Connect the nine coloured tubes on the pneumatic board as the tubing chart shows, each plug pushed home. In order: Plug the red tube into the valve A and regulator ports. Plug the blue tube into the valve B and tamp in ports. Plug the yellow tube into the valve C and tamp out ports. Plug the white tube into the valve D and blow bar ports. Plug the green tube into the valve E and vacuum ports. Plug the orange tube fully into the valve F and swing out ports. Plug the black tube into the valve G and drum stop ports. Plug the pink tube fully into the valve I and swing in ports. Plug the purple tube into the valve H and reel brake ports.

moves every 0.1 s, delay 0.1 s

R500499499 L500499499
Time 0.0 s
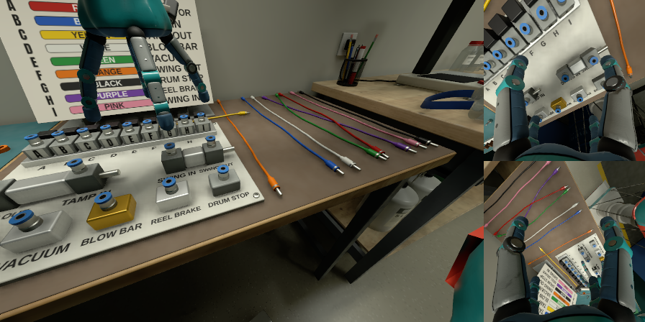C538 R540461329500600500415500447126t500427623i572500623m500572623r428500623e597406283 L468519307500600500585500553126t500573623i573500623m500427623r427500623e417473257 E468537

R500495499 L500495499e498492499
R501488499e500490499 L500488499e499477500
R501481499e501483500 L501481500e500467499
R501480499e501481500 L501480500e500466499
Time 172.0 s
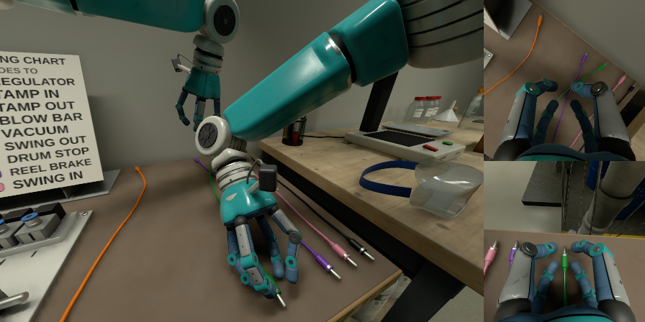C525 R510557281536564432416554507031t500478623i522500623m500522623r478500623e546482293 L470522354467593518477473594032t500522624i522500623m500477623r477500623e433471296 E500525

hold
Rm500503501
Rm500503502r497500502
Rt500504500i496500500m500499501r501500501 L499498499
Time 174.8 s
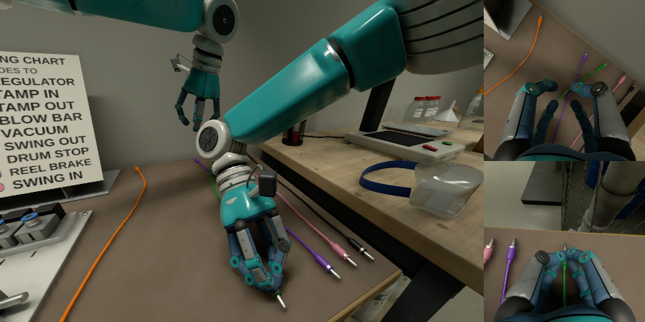C525 R509558281535565432416554508004t500497621i506500623m500514621r487500622e546483293 L469522353467593518477473594032t500522624i522500623m500477623r477500623e432471296 E500525

R501497498
R501493498500500500500e500494501 L501499500500501500500
R501490498501500502500e504486502 L501501501501503501500
R501488498502499504500e507486504 L502504503503506502500
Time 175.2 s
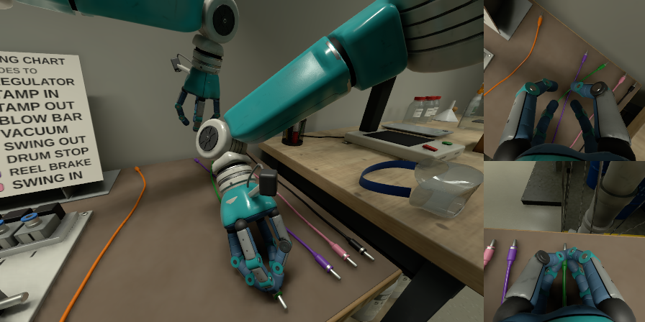C525 R509557280535565432416553508004t500497621i506500623m500514621r487500621e546480293 L470522354468593519479473594032t500522624i522500623m500477623r477500623e432471296 E500525

R502489497503498507500e514486505 L503508506505509503500
R503491496504498510500e519482505 L504511509506512504500
R504492495505498512500 L505513511507514505500
R504494495505497513500 L505514511508515506500
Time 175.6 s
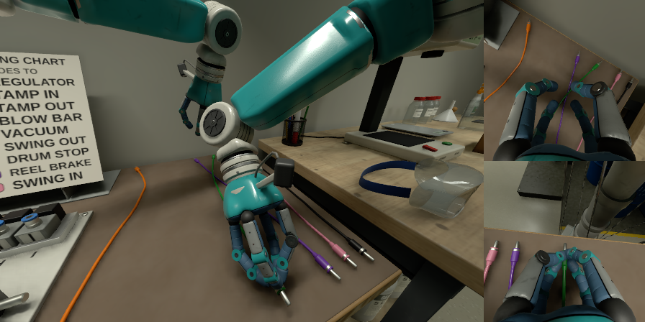C525 R510554279528572437410542508004t500497621i506500623m500514621r487500621e554473296 L471527358466589531494466594032t500522624i522500623m500477623r477500623e433473296 E500525

R504494495505497513500 L504515511508515506500
R504494495505498513500 L504515512508516505500
R504494495505498513500 L504515512508516505500
R504494495505497512500 L503514512507515505500
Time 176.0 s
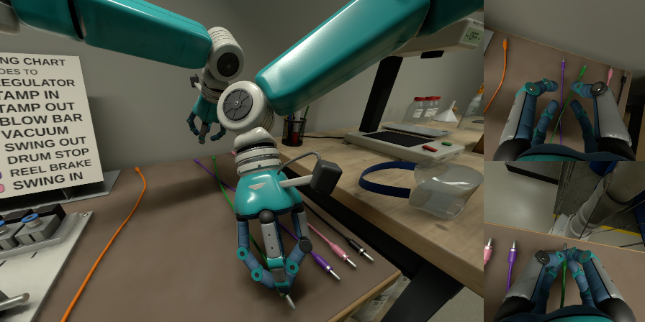C525 R512552278515581443403523507004t500497621i506500623m500514621r487500621e564468297 L473534364468582548519456588032t500522624i522500623m500477623r477500623e432477296 E500525

R504494495505497512500 L504514512508515505500
R504494495505497513500 L504514512508515505500
R504494495505498513500e523491498 L503515511508515505500
R504495495505498512500 L503514512508515505500
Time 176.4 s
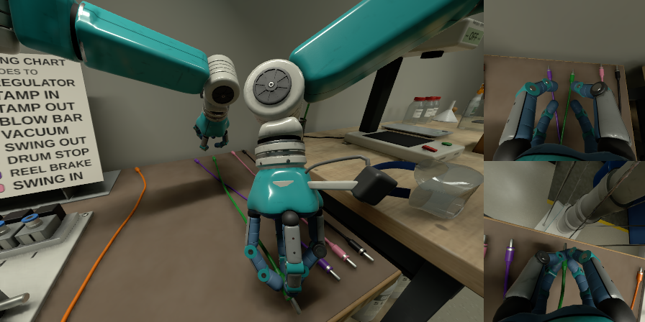C525 R513550276502587450400504503004t500497621i506500623m500514621r487500621e574464297 L474541370475573563542449575032t500522624i522500623m500477623r477500623e431481295 E500525

R504495496504498511500 L502514513507514505500
R503496496503498509500 L501515513505512504500
R502497497503498506500 L499512512504508502500
R501497498502499504500 L497508509503504501500
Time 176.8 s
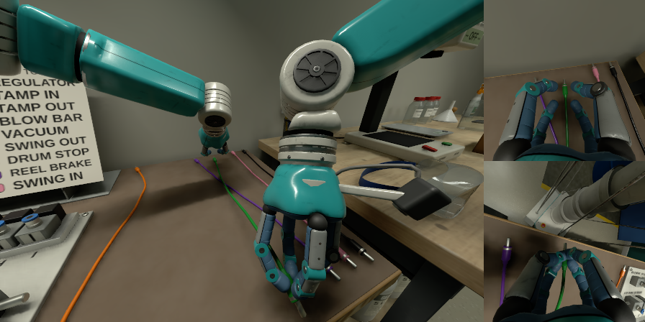C525 R514549275490589455401489500004t500497621i506500623m500514621r487500621e581463296 L475547376483565574558446561032t500522624i522500623m500477623r477500623e431486295 E500525

L498504505
L500500501
hold
hold
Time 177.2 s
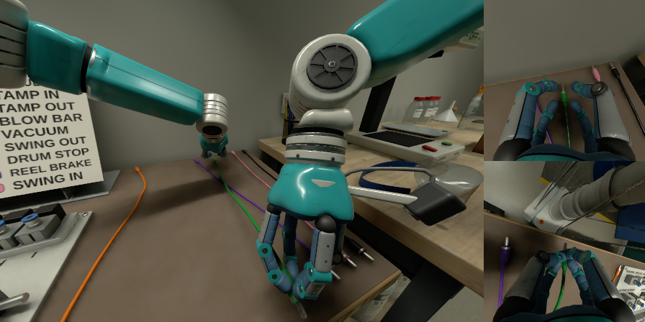C525 R515548275488589456401486500004t500497621i506500623m500514621r487500621e583462295 L475549378485564575560446559032t500522624i522500623m500477623r477500623e432487294 E500525

hold
L500499500500499500500
L500504503500495500500
L500510506500492500500
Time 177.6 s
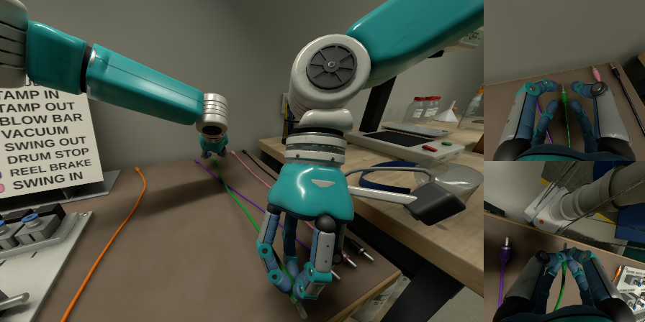C525 R515548275488589456401486500004t500497621i506500623m500514621r487500621e583462295 L475550378483564575559446560032t500522624i522500623m500477623r477500623e434488294 E500525

L500514506500492500500
L500515503500494500500
L500513501
L500509500
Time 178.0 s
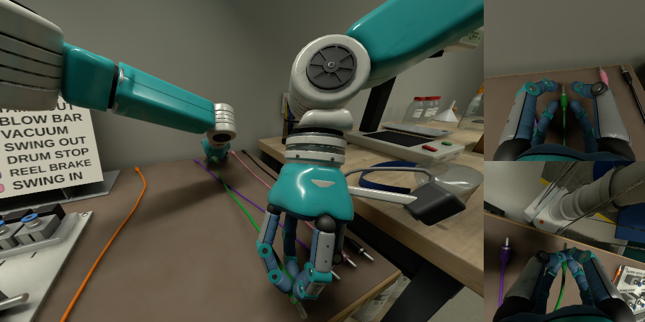C525 R515548275488589456401486500004t500497621i506500623m500514621r487500621e583462295 L474556381476564573553446566032t500522624i522500623m500477623r477500623e443494292 E500525

L500504499
hold
L499503499
Lm500498501r498500501
